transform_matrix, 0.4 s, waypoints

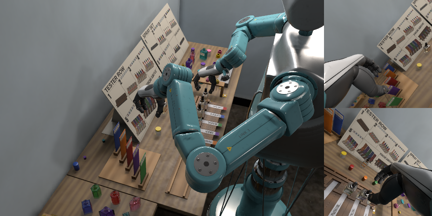R 361 -139 167, 1 1 -100, 99 -15 1, 42, tips 15 18 125, 24 75 126, 7 76 126. L 464 232 319, 0 0 -100, -99 17 0, 42, tips 15 -18 124, 24 -75 126, 6 -75 125. Base. Camera 148 934 1030, 27 -69 -67, -93 -36 0
right matrix: 0.149 0.989 0.008 0.361 0.989 -0.149 0.007 -0.139 0.008 0.007 -1.000 0.167; gripper: 0.042; thumb: 0.015 0.018 0.125; index: 0.024 0.075 0.126; middle: 0.007 0.076 0.126
left matrix: -0.172 -0.985 0.002 0.464 -0.985 0.172 0.001 0.232 -0.001 -0.002 -1.000 0.319; gripper: 0.042; thumb: 0.015 -0.018 0.124; index: 0.024 -0.075 0.126; middle: 0.006 -0.075 0.125
base: 0.000 0.000 0.000

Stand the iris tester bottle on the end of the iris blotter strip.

right matrix: 0.492 0.871 0.010 0.353 0.871 -0.492 0.003 -0.289 0.008 0.007 -1.000 0.165
left matrix: -0.172 -0.985 0.002 0.464 -0.985 0.172 0.002 0.232 -0.002 -0.001 -1.000 0.318; thumb: 0.015 -0.019 0.124
